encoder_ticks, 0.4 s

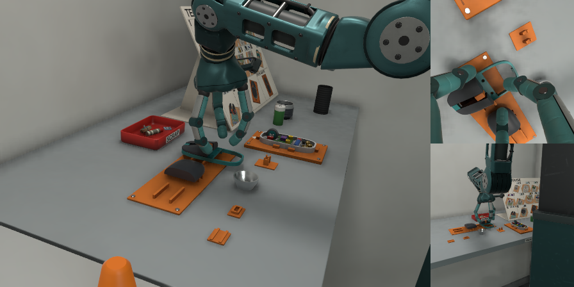R joints 31 4 97 -32 -88 -134, 319 -213 53, -20 10 -97, -10 99 12, 55, tips 0 -48 152, 9 5 152, -42 24 153. Torso joints 813. Base. Camera 408 441 307, -9 -92 -38, -99 7 8
2398,2099,3149,1687,1049,528,55,0,-48,152,9,5,152,-42,24,153,813,0,0,2048

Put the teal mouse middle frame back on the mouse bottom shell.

2394,2100,3131,1685,1063,541,54,0,-48,152,9,5,152,-41,25,153,813,0,0,2048
